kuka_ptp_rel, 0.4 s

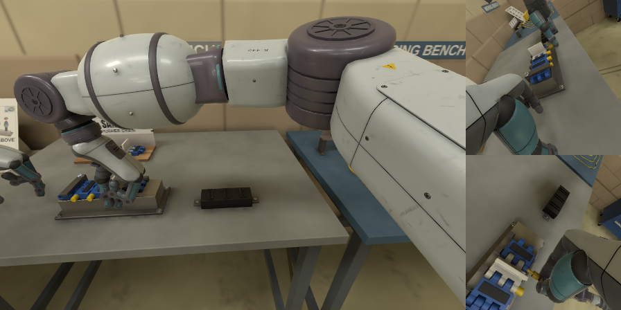R joints 143 -4 -99 81 109 -98 170, 644 267 917, -9 37 -93, 2 -93 -37, 0, tips 21 49 153, 25 66 155, 8 54 84. L joints 138 77 -100 83 126 -77 -69, 699 546 901, 1 1 -100, -32 95 1, 43, tips 21 -14 153, 21 -101 155, 9 -54 93. Torso joints 276. Base. Camera 269 -3 1251, 87 -2 -49, -3 -100 0

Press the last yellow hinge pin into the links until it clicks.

R: PTP_REL {A1 -0.31, A2 -0.35, A3 -0.11, A4 -1.78, A5 -0.41, A6 -0.33, A7 -1.38}
L: PTP_REL {A1 -0.03, A2 -0.07, A3 -0.02, A4 -0.08, A5 0.02, A6 0.00, A7 -0.02}
